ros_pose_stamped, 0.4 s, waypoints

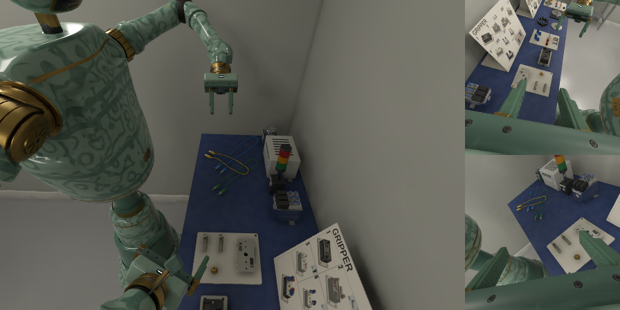R 318 -322 337, 24 83 -50, 88 -40 -24, 110. L 395 73 479, 4 -78 -62, -100 -6 0, 49. Base. Camera 418 -552 835, 2 75 -66, 100 0 3
right_pose: {position: {x: 0.3182, y: -0.3224, z: 0.3367}, orientation: {x: -0.759, y: -0.417, z: -0.355, w: 0.352}}
right_gripper: {position: 0.1100}
left_pose: {position: {x: 0.3947, y: 0.0727, z: 0.4793}, orientation: {x: 0.654, y: -0.619, z: 0.317, w: 0.298}}
left_gripper: {position: 0.0491}
base: {forward: 0.0000, left: 0.0000, turn_left: 0.000}

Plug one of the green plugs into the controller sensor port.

right_pose: {position: {x: 0.3183, y: -0.3224, z: 0.3367}, orientation: {x: -0.759, y: -0.417, z: -0.355, w: 0.352}}
left_pose: {position: {x: 0.3909, y: 0.1258, z: 0.3421}, orientation: {x: 0.484, y: -0.755, z: 0.238, w: 0.373}}
base: {forward: 0.0000, left: 0.0001, turn_left: 0.000}
